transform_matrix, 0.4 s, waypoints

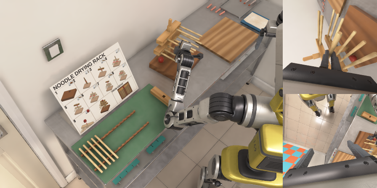R 340 29 445, 0 0 -100, 0 100 0, 110. L 536 401 207, 90 17 -41, -44 23 -87, 9. Base. Camera -570 426 1253, 58 10 -81, 17 -99 0
right matrix: -1.000 0.000 0.000 0.340 0.000 1.000 0.001 0.029 0.000 0.001 -1.000 0.445; gripper: 0.110
left matrix: 0.058 -0.438 0.897 0.536 -0.958 0.228 0.174 0.401 -0.281 -0.870 -0.406 0.207; gripper: 0.009
base: 0.000 0.000 0.000

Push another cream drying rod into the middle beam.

left matrix: 0.051 -0.435 0.899 0.540 -0.958 0.232 0.166 0.410 -0.281 -0.870 -0.405 0.208; gripper: 0.000
